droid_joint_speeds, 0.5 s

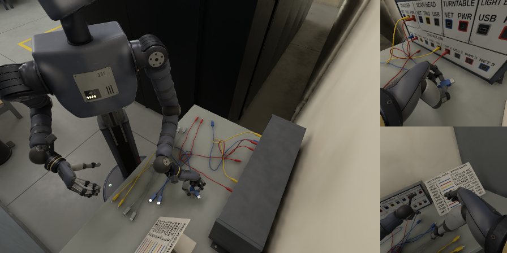R joints -43 7 8 138 74 -43 -2, 313 -115 242, 22 86 -46, 97 -14 20, 96, tips 15 -12 123, 21 106 124, 4 106 125, -13 107 122, -28 104 102. L joints 0 12 -30 98 -39 -88 131, 476 237 60, 55 3 -83, -1 -100 -4, 5, tips 18 -32 107, 18 -60 108, 6 -45 62, -10 -42 55, -22 -42 50. Torso joints 882. Base. Camera 777 26 979, -56 30 -77, 44 90 3

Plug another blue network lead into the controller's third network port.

[-0.01, 0.00, 0.00, 0.01, 0.01, 0.01, -0.02, 0.00, 0.000, 0.000, 0.000, 0.000, 0.000, 0.000, 0.000, 0.000, 0.000, 0.000, 0.000, 0.000, 0.000, 0.000, 0.000, 0.83, -0.43, 0.12, -1.19, 0.09, -0.32, 0.50, 1.00, 0.002, -0.020, -0.012, 0.004, 0.016, -0.012, 0.000, 0.000, 0.000, 0.000, -0.002, 0.000, 0.000, 0.000, 0.000, 0.001, 0.000, 0.000, 0.000]
